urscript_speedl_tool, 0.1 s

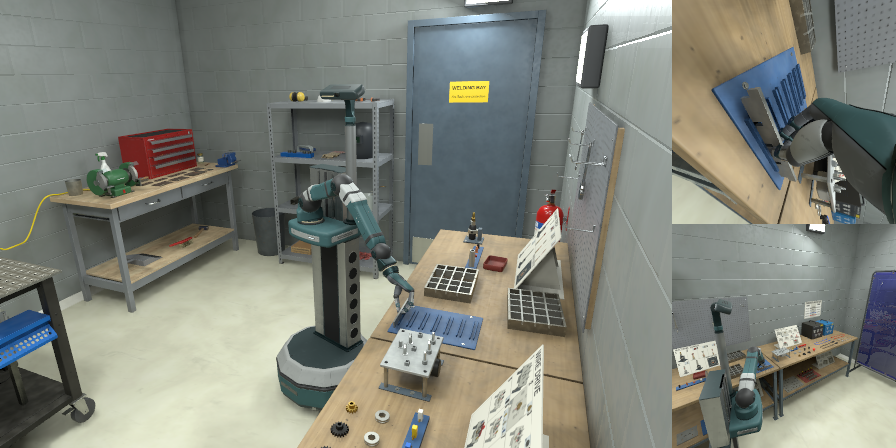R 223 863 1514, -21 85 -48, 91 0 -41, 1, tips 15 40 124, 21 55 126, 4 56 126. Base. Camera 900, -1 32 95, 100 3 0

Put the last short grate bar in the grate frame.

speedl(in_tool([-0.069, 0.002, -0.112, 0.00, 0.00, 0.00]), a=5)
rq_move(255)
set_thumb([0.000, 0.000, 0.000])
set_index([0.000, 0.000, 0.000])
set_middle([0.000, 0.000, 0.000])
set_base([0.000, 0.000, 0.00])
